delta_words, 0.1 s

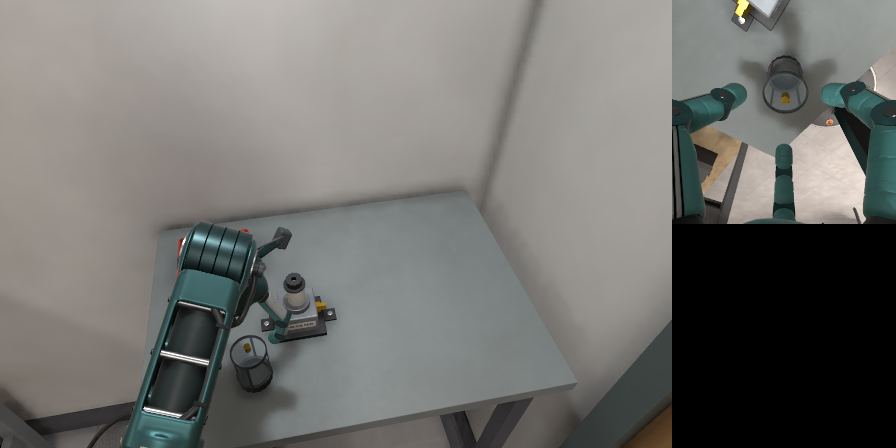R -141 579 368, 0 100 0, 29 0 -96, 75, tips 0 -46 152, 39 23 153, -40 23 153. Base. Camera 716, -1 71 71, 100 1 0

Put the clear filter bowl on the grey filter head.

R left 1 down 21 near 2 tipaway 0 open 1t500500500i501500500m501500500 B500500500
